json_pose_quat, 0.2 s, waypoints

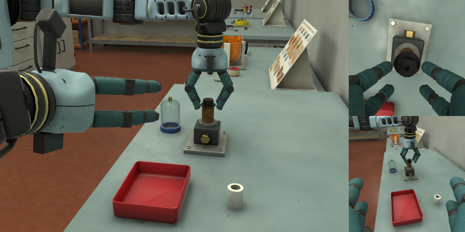R 572 -168 264, -2 97 -24, 100 2 -1, 112, tips 19 -66 131, 19 66 131, -19 66 131, -19 -66 131. L 582 260 124, 0 1 -100, 95 31 0, 37, tips 19 27 131, 19 -27 131, -19 -26 131, -19 26 131. Base. Camera 834 -560 410, -36 86 -35, 92 38 0
{"right": {"position": [0.572, -0.168, 0.264], "rotation": [0.444, -0.551, -0.561, -0.429], "gripper": 0.112, "thumb": [0.019, -0.066, 0.131], "index": [0.019, 0.066, 0.131], "middle": [-0.019, 0.066, 0.131], "ring": [-0.019, -0.066, 0.131]}, "left": {"position": [0.582, 0.260, 0.124], "rotation": [0.003, -0.585, -0.811, -0.003], "gripper": 0.037, "thumb": [0.019, 0.027, 0.131], "index": [0.019, -0.027, 0.131], "middle": [-0.019, -0.026, 0.131], "ring": [-0.019, 0.026, 0.131]}, "base": [0.000, 0.000, 0.000]}

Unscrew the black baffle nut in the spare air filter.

{"right": {"position": [0.573, -0.167, 0.263], "rotation": [0.443, -0.551, -0.561, -0.430]}, "left": {"position": [0.570, 0.259, 0.124], "rotation": [0.005, -0.802, -0.597, 0.000], "gripper": 0.038}}
